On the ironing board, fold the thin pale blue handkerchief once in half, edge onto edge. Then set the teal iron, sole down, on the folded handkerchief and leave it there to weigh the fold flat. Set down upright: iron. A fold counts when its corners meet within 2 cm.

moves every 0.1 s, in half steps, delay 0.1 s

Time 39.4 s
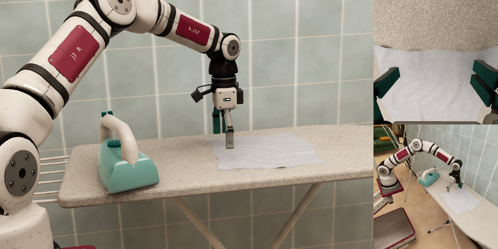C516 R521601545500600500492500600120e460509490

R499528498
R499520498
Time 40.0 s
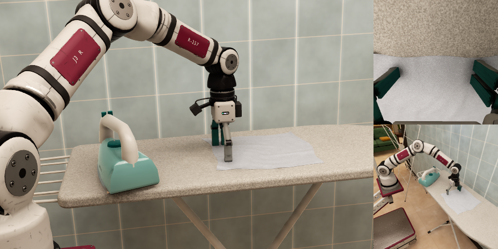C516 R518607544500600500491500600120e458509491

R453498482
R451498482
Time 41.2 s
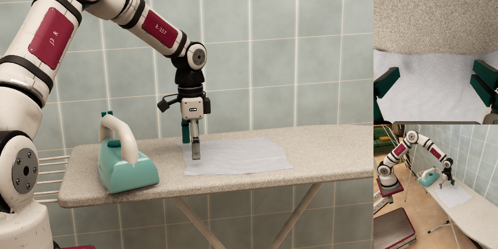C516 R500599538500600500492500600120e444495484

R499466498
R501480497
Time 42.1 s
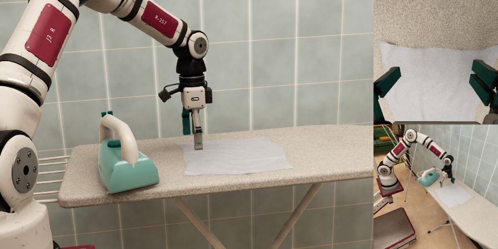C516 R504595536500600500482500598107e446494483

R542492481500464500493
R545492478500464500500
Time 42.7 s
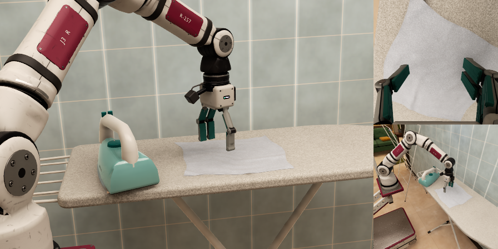C516 R518594530500600500444500583087e457494479

R544492481499464498494
R544492481500466500500
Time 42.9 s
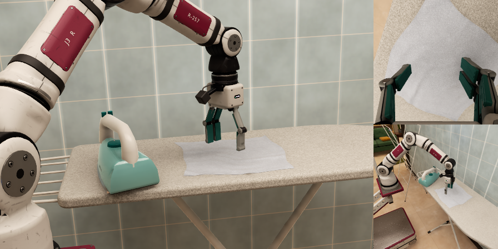C516 R523593529500600500433500575081e461495478

R545492478500466500493
R543494479500464500500
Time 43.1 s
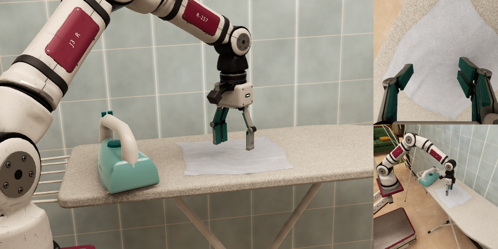C516 R528593526500600500424500565073e465496476

R543494479500464500494
R546492480500464500500
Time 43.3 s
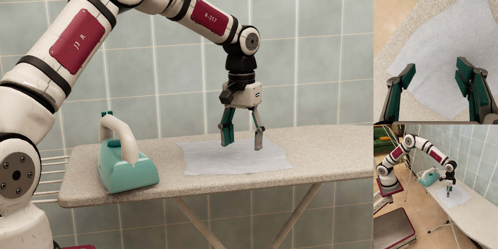C516 R533593524500600500416500554067e469497475

R544492481502464499494
R543492479502464499500
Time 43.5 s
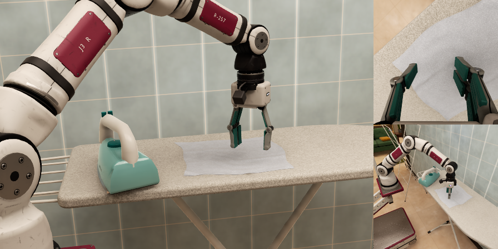C516 R538592523500600500409500542061e472498473

R543492479499464498494
R544492481499466498500
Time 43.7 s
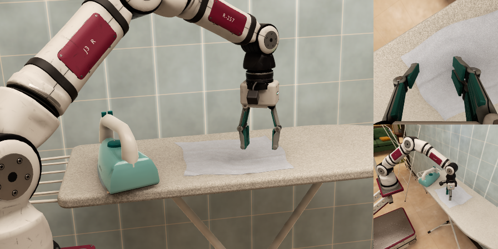C516 R543592521500600500404500529054e476500472

R544492481500464500493
R543492479500464500500
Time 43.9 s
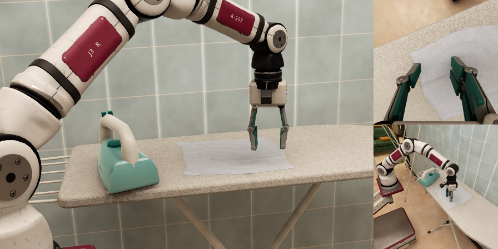C516 R548591519500600500401500516047e479502470

R543494479500466500496
R539492480502468499500
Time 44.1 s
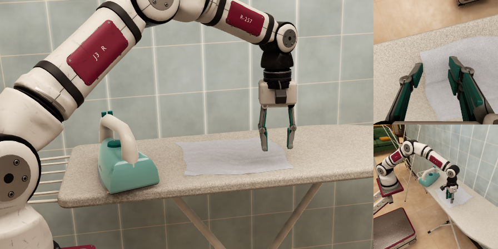C516 R553591517500600500400500503043e483504469

R530494484502474499500
R516494491500486500500
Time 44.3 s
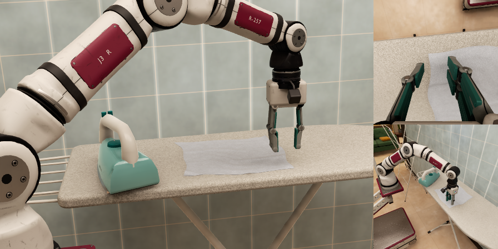C516 R556590515500600500400500493043e486506467

R505496496
hold
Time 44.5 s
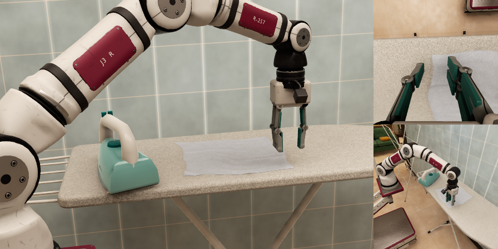C516 R557590515500600500400500491043e486506467

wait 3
R497496499
hold
hold
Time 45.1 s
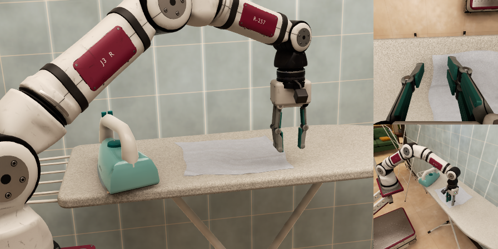C516 R557591515500600500400500491043e486506467

hold
R497518499500498500486
R496538502500498500484
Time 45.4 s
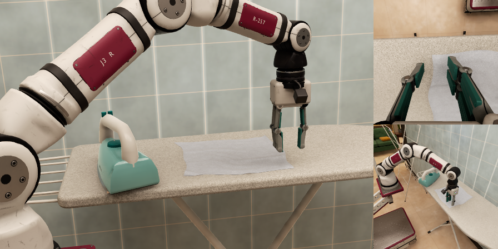C516 R557591515500600500400500491043e487507468

R496544502
R498534501
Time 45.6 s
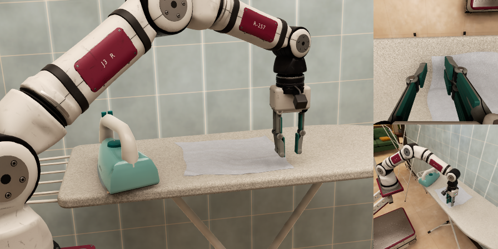C516 R557596515499600500400499490027e487509469

R499528498
R497520499502500499491
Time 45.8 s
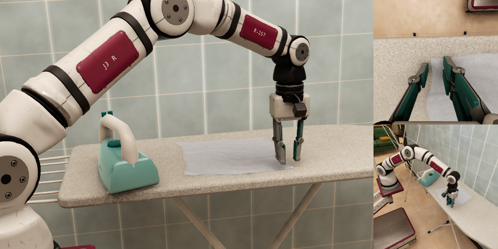C516 R557600515499600500400499490027e488510469

R495508498
R492500497499500498491
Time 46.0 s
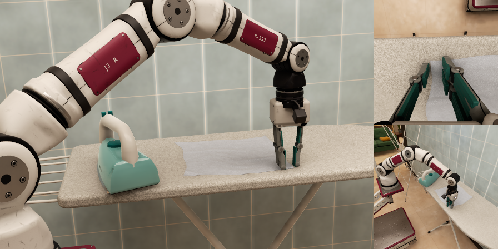C516 R556602515500600500400500490018e488510469

R488500497
R488498497500500500495
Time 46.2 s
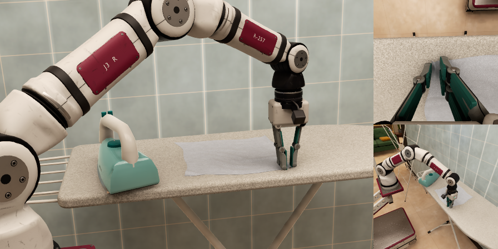C516 R555602515500600500401500490008e487509469

R488498497
R488498497
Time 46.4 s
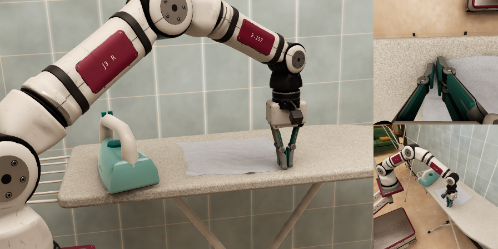C516 R554603515500600500400500490001e486508469

hold
hold
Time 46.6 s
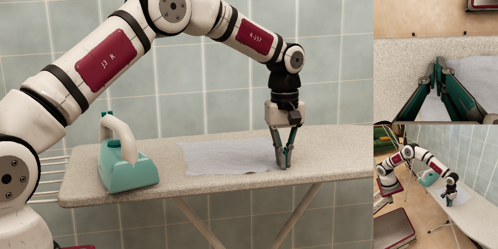C516 R553603515500600500400500490001e486508469

hold
hold
R486476498
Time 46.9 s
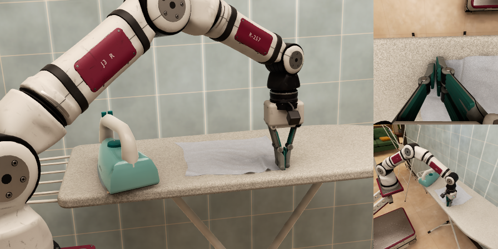C516 R553603515500600500400500490001e486508469

R471452498
R455432496
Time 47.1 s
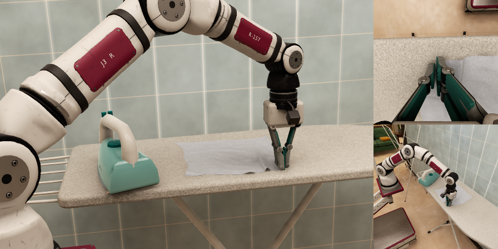C516 R551600515500600500401500490001e483504468

R442428493
R431432491
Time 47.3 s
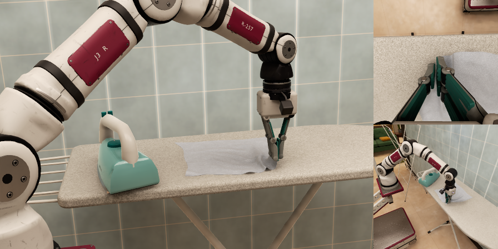C516 R546593515500600500401500490001e478497466

R422442493
R416458493500502500500
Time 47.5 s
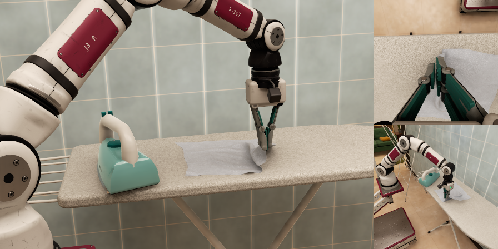C516 R538586514500600500401500490001e472490464

R411470491
R406488491
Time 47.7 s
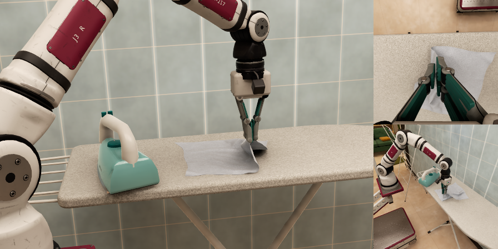C516 R529583513501600500400501491001e465484461

R409506492
R414526492
